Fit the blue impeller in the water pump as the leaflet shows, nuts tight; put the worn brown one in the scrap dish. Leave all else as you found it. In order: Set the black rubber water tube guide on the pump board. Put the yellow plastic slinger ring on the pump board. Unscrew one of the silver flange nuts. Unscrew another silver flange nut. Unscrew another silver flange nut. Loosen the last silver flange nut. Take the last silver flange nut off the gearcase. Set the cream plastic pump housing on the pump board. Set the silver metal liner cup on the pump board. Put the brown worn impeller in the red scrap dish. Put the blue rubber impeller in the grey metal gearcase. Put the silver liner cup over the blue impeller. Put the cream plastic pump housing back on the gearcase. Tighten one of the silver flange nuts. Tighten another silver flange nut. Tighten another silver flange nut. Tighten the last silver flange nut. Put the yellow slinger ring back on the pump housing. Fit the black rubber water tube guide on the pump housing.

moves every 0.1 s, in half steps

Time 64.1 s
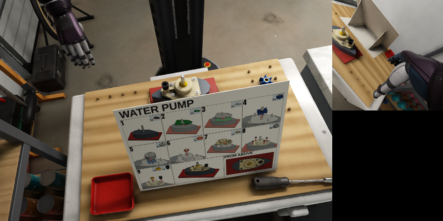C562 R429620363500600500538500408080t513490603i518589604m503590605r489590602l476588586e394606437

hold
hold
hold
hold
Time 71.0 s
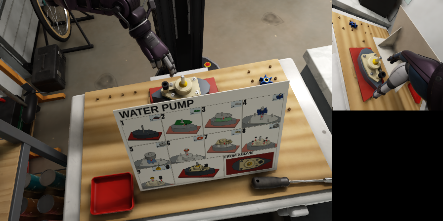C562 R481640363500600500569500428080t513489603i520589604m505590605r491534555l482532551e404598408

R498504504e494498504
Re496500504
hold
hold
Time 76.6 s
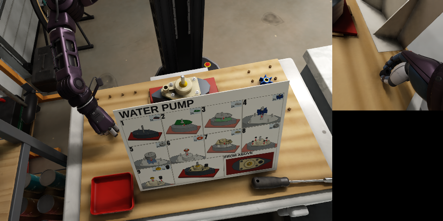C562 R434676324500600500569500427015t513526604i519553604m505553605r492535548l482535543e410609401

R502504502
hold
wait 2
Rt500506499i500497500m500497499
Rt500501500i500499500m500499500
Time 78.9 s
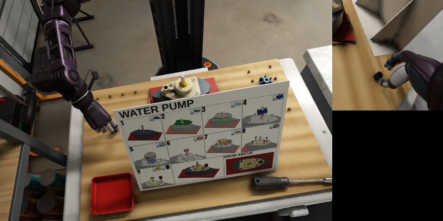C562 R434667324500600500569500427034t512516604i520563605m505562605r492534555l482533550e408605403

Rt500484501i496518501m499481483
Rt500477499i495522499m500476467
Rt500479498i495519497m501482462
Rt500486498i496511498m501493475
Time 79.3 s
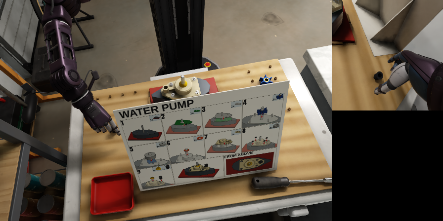C562 R434667324500600500569500427056t512493604i514587605m505537569r492534555l482533550e408605403

Rm500498491
Rm500500496
Rm500500498
R521492510502498498500t501508501i500492500
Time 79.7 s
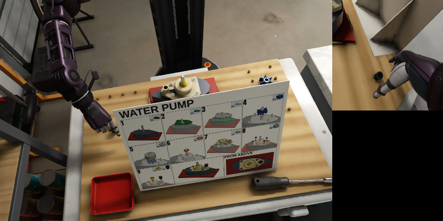C562 R435667324500600500569500427060t512489603i513588604m505537563r492534555l482533550e408605403

R554480528506494496500t501513498i500488494
R583468542510492493500t500515491i500487492
R596464549509492491500t500512488i500489487
R598464549509494491500t500509489i501490491
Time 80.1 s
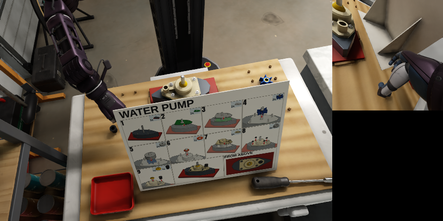C562 R450661332505600505572500431034t513507595i513570595m505537563r492534555l482533550e407604404

R598466549511492491500t500505498i500498499e498486498
R598464549511492491500t500513498i501489498m500500498r500500498l500500499e505490492
R596464549511492489500t500503498i500498499m500500499r500499500l500500501
R596466549511492489500t500500497i500500497
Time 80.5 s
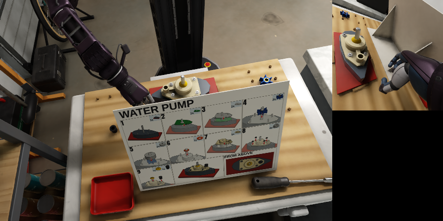C562 R469654341510599512575501434021t513516592i514563592m505537561r492534555l482533550e407602403

R596466549511492491500t500498498i500503499m500500501r500500501
R596466547509492491500i500501500
R596466547509492491500
R592468547509492491500
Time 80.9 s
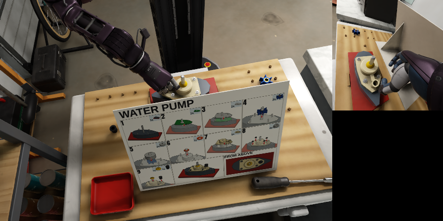C562 R487648350515597519579500438024t513514590i513565592m505537562r492534556l482533550e410603399

R583470542509492491500
R562478531508494493500
R533488518
hold
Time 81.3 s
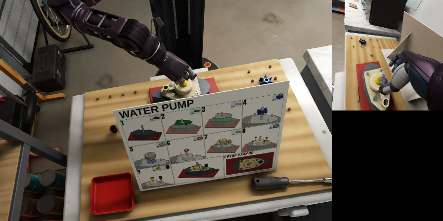C562 R497644355517596524581500441024t513514590i513565592m505537562r492534556l482533550e415604394

hold
hold
hold
R502530500
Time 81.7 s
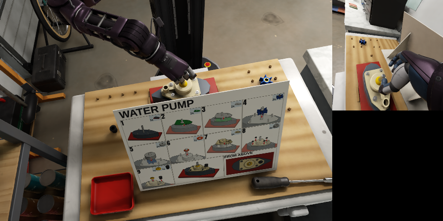C562 R497645355518596524581500441024t513514590i513565592m505537562r492534556l482533550e415604394

R502560500
R502570500
R500558502
R500542502
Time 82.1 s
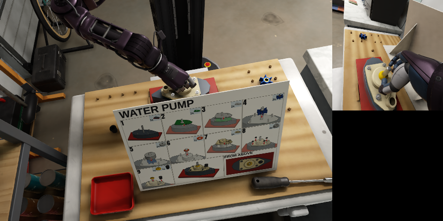C562 R497657355518595524581500441024t513514590i513565592m505537562r492534556l482533550e415608394

R502530502
R502514502e502498498
hold
hold
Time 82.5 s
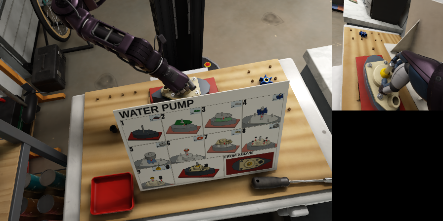C562 R497660355517596524581500441024t513514590i513565592m505537562r492534556l482533550e415608394

hold
R502500502
R502502502
R502504502
R502504502
R500504502498502500500
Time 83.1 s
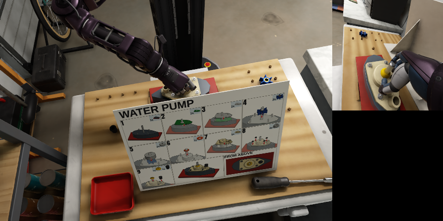C562 R497660355518596524581500441024t513514590i513565591m505537562r492534556l482533550e416609394

R502500502500500500500
hold
hold
hold
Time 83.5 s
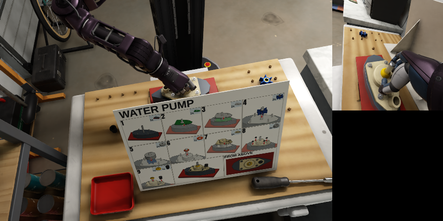C562 R497660355518595524581500441024t513514590i514564591m505537562r492534556l482533550e415609394

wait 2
Rt501509500i501491500
Rt501511500i501488500
Ri501488500
Rt500503500i500495500
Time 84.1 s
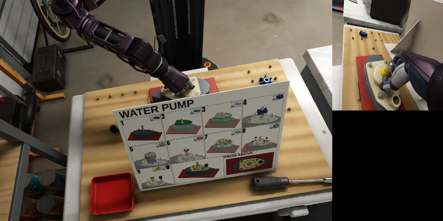C562 R497660355518595524581500441013t514520591i514555592m505537562r492534556l482533550e415608394

R502502502t499496499i500499499
Rt500499498i501496497m500500499r500500499l500500498
R502502502t500503498i501493496m500500497r500500497
Rt500501500i500497499l501500498
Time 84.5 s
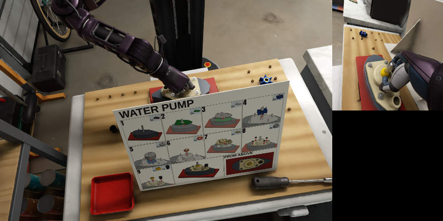C562 R497660355518595524581500441014t514519590i515554591m505537561r492534554l482533549e415609394

Rt500503500i501495499m500500497l501500498
Rt500503499i501494498m500500497r500500498
R502502502t500504499i501493498r500500498l500500498
Rt500504498i501492497m500500497r500500498l500500498
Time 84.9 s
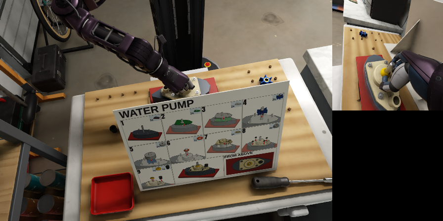C562 R497660355518596524581500441013t514520591i514555592m505537557r492534551l482533547e415609394

Rt500505498i502491496r500500498
Ri502490496m500500498r500500498l500500498
Rt500506497m500500498r500500498
R502500502m500500498l500501498
R502494502m500501498r499501498
R504486502
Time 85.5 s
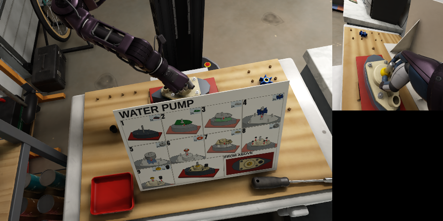C562 R497660355518596524581500441013t514520591i515555592m505537554r492534548l482534544e415608394

R504468502
R502450502
R502434502
R504428502
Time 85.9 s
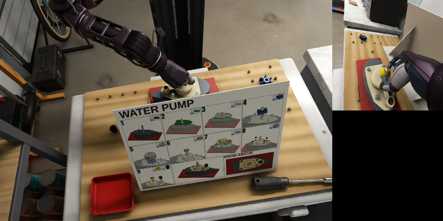C562 R497652355518596524581500441013t514520591i515555592m505538553r491534548l482534544e415606395

R514444503
R530470504
R557504506
R583528508
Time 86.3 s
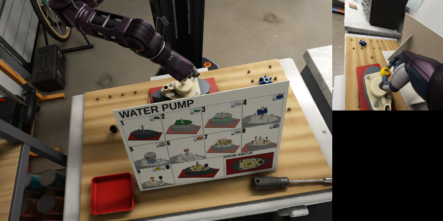C562 R502645356518596524581500441013t514520591i515555592m505538553r491534548l482534544e418606391

R599546511
R607550510
R607552512498502500500e579536456
R605552512e585532460
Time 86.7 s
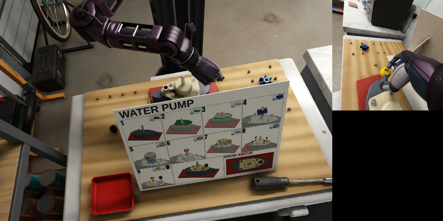C562 R522654357517595524581500441013t514520591i515555592m505538553r491534548l482534544e432613382

R605552512
R605550510
R605552510
R605552510
